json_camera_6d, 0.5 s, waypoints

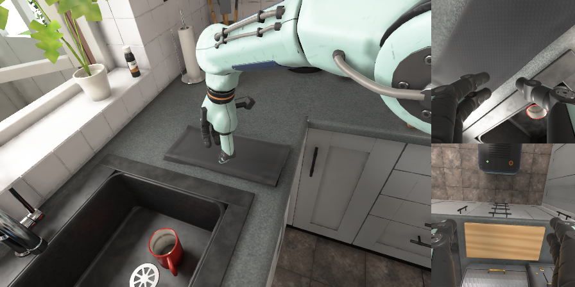R 717 -165 323, 13 73 67, -91 -19 38, 152, tips 0 -92 177, 15 90 178, -15 90 178. L 5 15 660, -3 67 74, 38 69 -61, 42, tips 0 33 177, 15 -32 178, -15 -32 178. Camera 1449, -13 -73 -67
{"right": {"position": [0.717, -0.165, 0.323], "rotation": [-0.405, 0.656, -0.637, -0.905, -0.189, 0.381], "gripper": 0.152, "thumb": [0.000, -0.092, 0.177], "index": [0.015, 0.090, 0.178], "middle": [-0.015, 0.090, 0.178]}, "left": {"position": [0.005, 0.015, 0.660], "rotation": [0.925, -0.260, 0.277, 0.379, 0.694, -0.612], "gripper": 0.042, "thumb": [0.000, 0.033, 0.177], "index": [0.015, -0.032, 0.178], "middle": [-0.015, -0.032, 0.178]}}

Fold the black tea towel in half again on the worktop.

{"right": {"position": [0.717, -0.165, 0.323], "rotation": [-0.405, 0.656, -0.637, -0.905, -0.189, 0.380], "gripper": 0.152, "thumb": [0.000, -0.092, 0.177], "index": [0.015, 0.090, 0.178], "middle": [-0.015, 0.090, 0.178]}, "left": {"position": [0.126, 0.021, 0.637], "rotation": [0.559, -0.593, 0.580, 0.829, 0.377, -0.413], "gripper": 0.042, "thumb": [0.000, 0.033, 0.177], "index": [0.015, -0.032, 0.178], "middle": [-0.015, -0.032, 0.178]}}
